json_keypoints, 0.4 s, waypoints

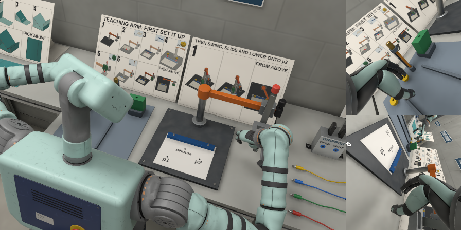R 476 -397 929, 40 -17 -90, 38 92 0, 43, tips 13 11 104, 17 67 106, 4 67 105. L 529 222 891, -5 -13 -99, -93 36 -1, 39, tips 12 -13 105, 17 -65 106, 3 -65 105. Base. Camera -292 -337 1753, 69 20 -70, 34 -94 6
{"right": {"points": [427.9, -377.1, 1036.7, 464.3, -426.7, 928.9, 488.4, -368.3, 928.7], "thumb": [12.5, 11.4, 104.5], "index": [17.4, 67.1, 105.5], "middle": [3.5, 67.3, 105.3]}, "left": {"points": [535.0, 238.1, 1009.7, 501.9, 232.9, 890.7, 557.0, 211.4, 891.0], "thumb": [12.2, -13.2, 104.8], "index": [17.4, -65.0, 105.6], "middle": [3.1, -65.0, 105.5]}, "base": [0.0, 0.0, 0.000]}

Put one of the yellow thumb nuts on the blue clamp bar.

{"right": {"points": [429.3, -377.8, 1035.8, 465.5, -427.5, 927.9, 489.7, -368.9, 927.7], "thumb": [12.7, 11.8, 104.5], "index": [17.3, 67.0, 105.5], "middle": [3.6, 67.1, 105.3]}, "left": {"points": [579.4, 233.5, 1001.6, 545.9, 231.0, 882.7, 601.0, 208.8, 882.5], "thumb": [12.2, -13.3, 104.8]}, "base": [-0.1, 0.0, 0.000]}
